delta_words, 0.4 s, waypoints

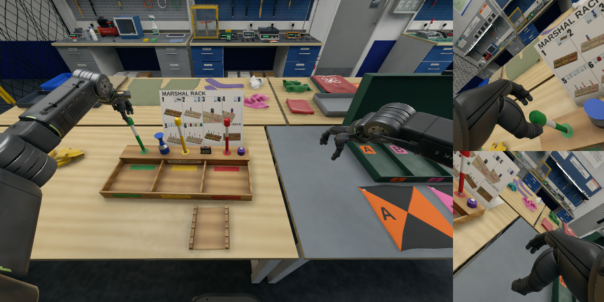R 347 395 400, 0 100 0, -1 0 100, 60, tips 12 3 104, 20 76 105, 5 75 105, -9 34 55, -18 32 50. L -401 379 579, 0 100 1, 22 1 -98, 44, tips 12 -11 105, 20 -68 106, 6 -68 105, -8 -34 55, -18 -33 50. Base. Head 0 45. Camera 635, 0 71 70, 100 0 0

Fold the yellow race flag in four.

R right 1 near 1 close 1t500500500i500500500m500500500r500500500l500500500 L up 20 near 50 tipnear 1 cw 5 open 7t500505500i500496500m500496500r500500499l500500500 B500500500
